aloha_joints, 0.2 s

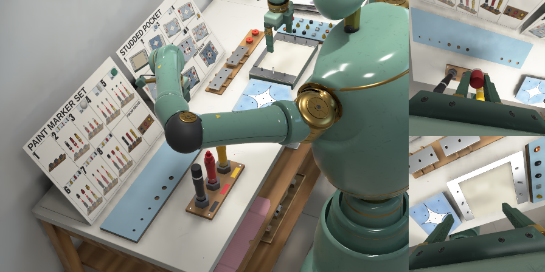R joints 103 54 -91 115 126 -109 96, 466 -242 143, 0 0 -100, 0 -100 0, 110. L joints 133 58 -115 111 137 -103 91, 473 296 211, 1 0 -100, 17 -99 0, 28. Torso joints 250. Base. Camera -441 1212 1379, 48 -54 -69, -81 -58 -11
[2.313, 1.016, -2.015, 1.937, 2.389, -1.803, 1.583, 0.26, 1.795, 0.947, -1.585, 2.002, 2.199, -1.910, 1.669, 1.00, 0.250, 0.000, 0.000, 0.000]

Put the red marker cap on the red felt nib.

[2.374, 1.123, -2.039, 2.096, 2.408, -1.844, 1.659, 0.00, 1.795, 0.947, -1.585, 2.003, 2.198, -1.911, 1.670, 1.00, 0.250, 0.000, 0.000, 0.000]
